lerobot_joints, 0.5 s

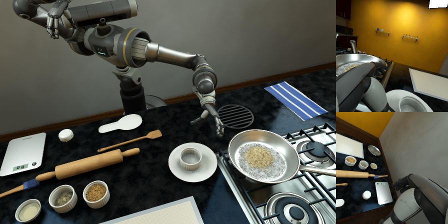R joints 149 9 -66 95 -83 114 -91, 425 71 460, 0 0 -100, 100 0 0, 81, tips 13 -10 103, 18 89 104, 3 89 105, -11 90 102, -24 88 86. L joints -42 43 71 110 59 -30 72, 391 665 129, 83 -12 -54, -24 -96 -16, 81, tips 13 29 91, 18 -104 94, 3 -105 96, -11 -104 93, -24 -99 77. Torso joints 206. Camera 1026 905 809, -64 -41 -65, -49 87 -6
{"right_j1.pos": 149.0, "right_j2.pos": 8.7, "right_j3.pos": -65.7, "right_j4.pos": 94.8, "right_j5.pos": -82.6, "right_j6.pos": 114.4, "right_j7.pos": -91.3, "right_grip.pos": 100, "right_thumb_x.pos": 12.5, "right_thumb_y.pos": -10.3, "right_thumb_z.pos": 103.3, "right_index_x.pos": 17.8, "right_index_y.pos": 89.0, "right_index_z.pos": 104.3, "right_middle_x.pos": 3.3, "right_middle_y.pos": 89.5, "right_middle_z.pos": 105.3, "right_ring_x.pos": -10.6, "right_ring_y.pos": 89.9, "right_ring_z.pos": 102.2, "right_little_x.pos": -23.7, "right_little_y.pos": 87.8, "right_little_z.pos": 85.8, "left_j1.pos": -41.9, "left_j2.pos": 43.2, "left_j3.pos": 70.7, "left_j4.pos": 109.8, "left_j5.pos": 59.3, "left_j6.pos": -30.2, "left_j7.pos": 72.3, "left_grip.pos": 100, "left_thumb_x.pos": 12.7, "left_thumb_y.pos": 29.2, "left_thumb_z.pos": 91.0, "left_index_x.pos": 17.7, "left_index_y.pos": -104.3, "left_index_z.pos": 94.3, "left_middle_x.pos": 2.8, "left_middle_y.pos": -104.8, "left_middle_z.pos": 96.1, "left_ring_x.pos": -10.7, "left_ring_y.pos": -104.0, "left_ring_z.pos": 93.5, "left_little_x.pos": -23.7, "left_little_y.pos": -98.8, "left_little_z.pos": 77.1, "t1.pos": 206.0}

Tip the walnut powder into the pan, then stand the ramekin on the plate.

{"right_j1.pos": 149.1, "right_j2.pos": 8.7, "right_j3.pos": -65.7, "right_j4.pos": 94.8, "right_j5.pos": -82.6, "right_j6.pos": 114.4, "right_j7.pos": -91.3, "right_grip.pos": 100, "right_thumb_x.pos": 12.5, "right_thumb_y.pos": -10.3, "right_thumb_z.pos": 103.3, "right_index_x.pos": 17.8, "right_index_y.pos": 89.0, "right_index_z.pos": 104.3, "right_middle_x.pos": 3.3, "right_middle_y.pos": 89.5, "right_middle_z.pos": 105.3, "right_ring_x.pos": -10.6, "right_ring_y.pos": 89.9, "right_ring_z.pos": 102.2, "right_little_x.pos": -23.7, "right_little_y.pos": 87.8, "right_little_z.pos": 85.8, "left_j1.pos": -43.9, "left_j2.pos": 42.6, "left_j3.pos": 73.1, "left_j4.pos": 110.0, "left_j5.pos": 62.6, "left_j6.pos": -30.3, "left_j7.pos": 70.2, "left_grip.pos": 100, "left_thumb_x.pos": 12.8, "left_thumb_y.pos": 26.8, "left_thumb_z.pos": 93.5, "left_index_x.pos": 17.7, "left_index_y.pos": -104.5, "left_index_z.pos": 94.0, "left_middle_x.pos": 2.9, "left_middle_y.pos": -105.4, "left_middle_z.pos": 95.8, "left_ring_x.pos": -10.6, "left_ring_y.pos": -105.6, "left_ring_z.pos": 92.6, "left_little_x.pos": -24.6, "left_little_y.pos": -101.5, "left_little_z.pos": 74.4, "t1.pos": 205.8}
